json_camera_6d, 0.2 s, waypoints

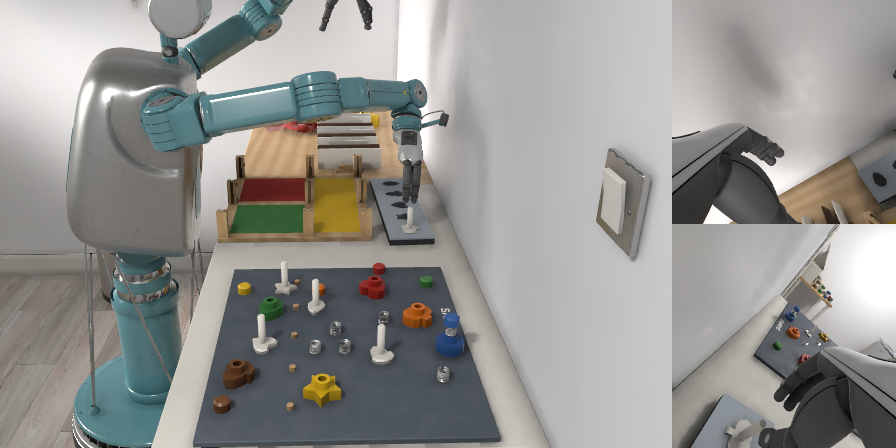R 166 -67 1487, 0 94 34, -10 34 -93, 32, tips 15 24 124, 21 70 126, 4 70 125. L 24 -499 1700, 0 91 41, -97 10 -23, 96, tips 15 12 123, 21 -106 124, 4 -106 125. Base. Camera 652, 0 -91 -41
{"right": {"position": [0.166, -0.067, 1.487], "rotation": [0.995, 0.035, -0.097, -0.103, 0.341, -0.935], "gripper": 0.032, "thumb": [0.015, 0.024, 0.124], "index": [0.021, 0.070, 0.126], "middle": [0.004, 0.070, 0.125]}, "left": {"position": [0.024, -0.499, 1.700], "rotation": [0.248, 0.395, -0.885, -0.969, 0.102, -0.226], "gripper": 0.096, "thumb": [0.015, 0.012, 0.123], "index": [0.021, -0.106, 0.124], "middle": [0.004, -0.106, 0.125]}, "base": [0.000, 0.000, 0.000]}

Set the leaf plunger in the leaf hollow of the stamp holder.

{"right": {"position": [0.166, -0.068, 1.486], "rotation": [0.995, 0.035, -0.097, -0.103, 0.340, -0.935], "gripper": 0.032, "thumb": [0.015, 0.023, 0.124], "index": [0.021, 0.071, 0.125], "middle": [0.004, 0.070, 0.125]}, "left": {"position": [0.024, -0.499, 1.700], "rotation": [0.248, 0.395, -0.885, -0.969, 0.102, -0.226], "gripper": 0.096, "thumb": [0.015, 0.012, 0.123], "index": [0.021, -0.106, 0.124], "middle": [0.004, -0.106, 0.125]}, "base": [0.000, 0.000, 0.000]}
